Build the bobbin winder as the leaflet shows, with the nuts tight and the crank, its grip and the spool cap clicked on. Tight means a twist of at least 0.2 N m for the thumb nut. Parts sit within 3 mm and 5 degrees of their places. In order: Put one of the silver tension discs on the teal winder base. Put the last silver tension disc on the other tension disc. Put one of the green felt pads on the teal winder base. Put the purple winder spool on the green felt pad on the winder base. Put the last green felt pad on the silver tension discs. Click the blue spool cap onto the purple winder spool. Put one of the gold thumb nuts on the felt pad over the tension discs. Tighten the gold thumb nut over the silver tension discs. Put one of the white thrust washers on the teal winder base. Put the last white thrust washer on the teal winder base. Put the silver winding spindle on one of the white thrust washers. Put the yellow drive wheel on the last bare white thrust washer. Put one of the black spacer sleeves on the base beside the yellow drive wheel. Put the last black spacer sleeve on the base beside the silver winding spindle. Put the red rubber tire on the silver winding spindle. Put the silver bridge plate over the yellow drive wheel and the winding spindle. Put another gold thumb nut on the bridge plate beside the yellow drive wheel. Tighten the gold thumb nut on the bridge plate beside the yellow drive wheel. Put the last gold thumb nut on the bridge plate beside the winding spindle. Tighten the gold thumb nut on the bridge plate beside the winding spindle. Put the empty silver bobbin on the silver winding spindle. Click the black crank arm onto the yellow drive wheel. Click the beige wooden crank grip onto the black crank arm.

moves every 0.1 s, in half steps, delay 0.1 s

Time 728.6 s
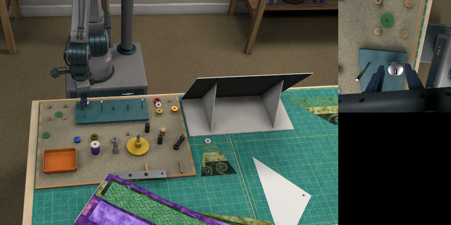C548 R437792518497600501470498595044e438684590

R419510464500518500500
R425508469500516500500
R444510478499512502500
R463512484499508502503
R482508492
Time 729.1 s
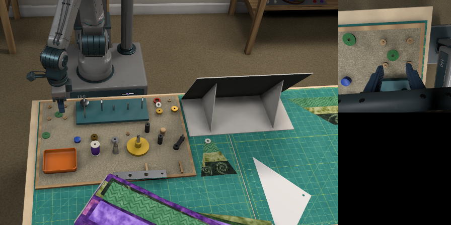C548 R420794510497600501483498598044e438684580

R495502497500502500497
R500500500
hold
hold
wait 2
R500516500
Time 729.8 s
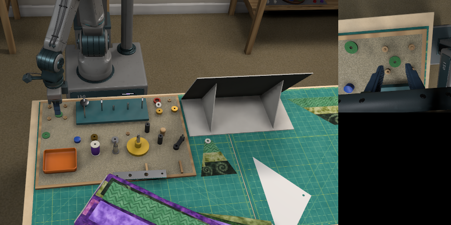C548 R417795509497600501485498599043e438685578

R498532499
R497538498
R498534499500500500497
R499524502500500500496
R499512502500500500497
